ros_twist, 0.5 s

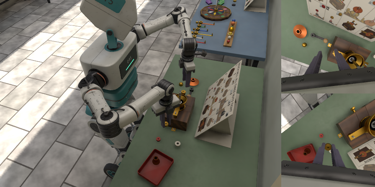R 409 -170 136, 0 0 -100, 65 76 0, 23. L 430 134 169, 0 0 -100, 52 -85 0, 47. Base. Camera 650 -856 1093, -33 62 -71, 92 39 -8

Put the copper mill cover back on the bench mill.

right_twist: {linear: {x: 0.035, y: 0.139, z: 0.058}, angular: {x: -0.01, y: 0.01, z: 1.73}}
right_gripper: {position: 0.012}
left_twist: {linear: {x: 0.007, y: 0.226, z: -0.099}, angular: {x: 0.00, y: 0.02, z: 1.22}}
left_gripper: {position: 0.047}
cmd_vel: {linear: {x: 0.000, y: 0.000}, angular: {z: 0.000}}
